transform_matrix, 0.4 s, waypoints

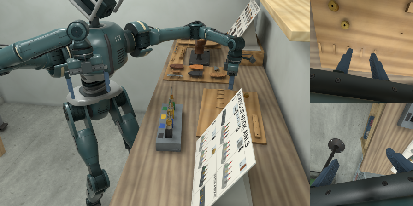R 428 -217 1115, 14 0 -99, 26 97 4, 110. L 432 505 935, 0 -1 -100, 61 -79 1, 40. Base. Camera 1298 -543 1565, -72 49 -48, 57 82 -2
right matrix: -0.956 0.257 0.142 0.428 0.259 0.966 -0.001 -0.217 -0.138 0.036 -0.990 1.115; gripper: 0.110
left matrix: 0.791 0.611 -0.002 0.432 0.611 -0.791 -0.010 0.505 -0.008 0.006 -1.000 0.935; gripper: 0.040
base: 0.000 0.000 0.000

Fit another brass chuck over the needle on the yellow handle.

right matrix: -0.956 0.257 0.142 0.428 0.260 0.966 -0.001 -0.217 -0.137 0.036 -0.990 1.115
left matrix: 0.706 0.708 0.002 0.427 0.708 -0.706 0.001 0.575 0.003 0.001 -1.000 0.903
